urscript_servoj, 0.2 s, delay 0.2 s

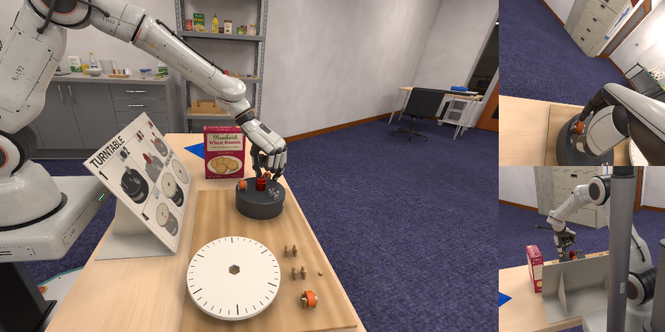R joints -18 27 96 -57 45 68, 723 128 838, 0 0 -100, 87 -50 1, 19, tips 21 38 177, 21 96 178, 9 61 104, -14 56 92, -30 55 84. Torso joints 405. Base. Camera 561 -543 1208, 13 89 -45, 99 -12 5
servoj([-0.3171, 0.4788, 1.6726, -1.0023, 0.7936, 1.1851])
rq_move(219)
set_thumb([0.021, 0.038, 0.177])
set_index([0.021, 0.096, 0.178])
set_middle([0.009, 0.061, 0.104])
set_ring([-0.014, 0.056, 0.092])
set_little([-0.030, 0.055, 0.084])
set_torso([0.405])
set_base([0.000, 0.000, 0.0000])

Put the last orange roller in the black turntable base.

servoj([-0.3168, 0.4687, 1.6667, -0.9923, 0.8067, 1.1634])
set_index([0.021, 0.095, 0.178])
set_middle([0.009, 0.062, 0.105])
set_ring([-0.014, 0.057, 0.093])
set_little([-0.030, 0.055, 0.085])
set_base([0.000, 0.000, 0.0001])
